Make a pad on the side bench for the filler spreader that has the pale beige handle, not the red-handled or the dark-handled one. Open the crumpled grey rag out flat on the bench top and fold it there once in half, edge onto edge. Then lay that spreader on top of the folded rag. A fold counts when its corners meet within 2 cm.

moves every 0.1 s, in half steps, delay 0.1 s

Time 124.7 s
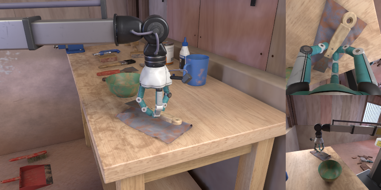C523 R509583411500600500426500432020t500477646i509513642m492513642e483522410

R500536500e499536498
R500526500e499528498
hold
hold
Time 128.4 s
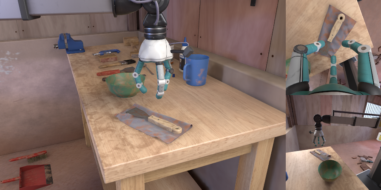C523 R508564411500600500426500432052t500466646i530517647m470517647e481503410

R415498479t500492500i507504500m493504500
R404500476t500493500m493504500
R397500473i504503500
R395500472t500498500m498501500
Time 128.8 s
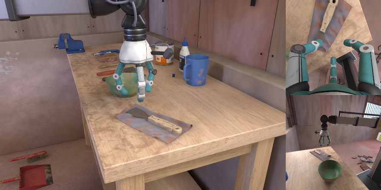C523 R490564406500600500426500432067t500458646i536520647m464521647e462503406

R396500474
R401500475i501500500
R422500480
R446500485
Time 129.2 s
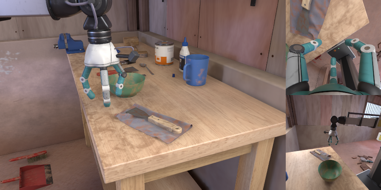C523 R469564401501600500426500432069t500457646i537521647m463521647e441503401

R473500492
hold
hold
hold
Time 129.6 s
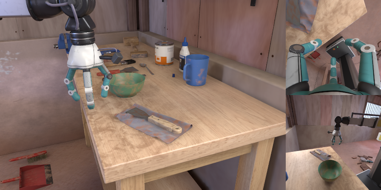C523 R464564399500600500426500432069t500457646i537521647m463521647e438503401

hold
hold
hold
hold
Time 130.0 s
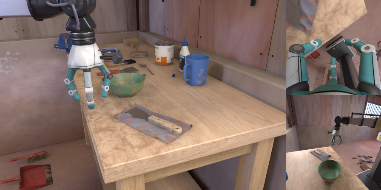C523 R464564399500600500426500432069t500457646i537521647m463521647e438503401

hold
hold
hold
hold
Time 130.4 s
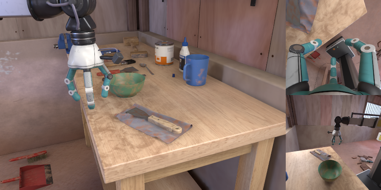C523 R464564399500600500426500432069t500457646i537521647m463521647e438503401

done
